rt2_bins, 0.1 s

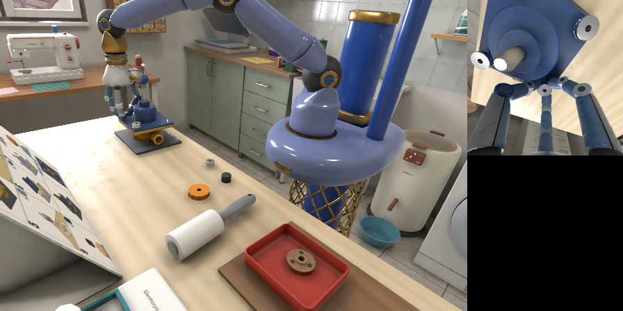R 498 -397 84, 0 0 -100, 100 -3 0, 18, tips 0 -17 146, 15 6 146, -14 11 146. Base. Camera 801 447 410, -60 -64 -48, -75 65 6

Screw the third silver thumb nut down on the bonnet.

0 128 128 128 128 128 120 249 128 128 128 128 128 128 128 128 128 128 128 128
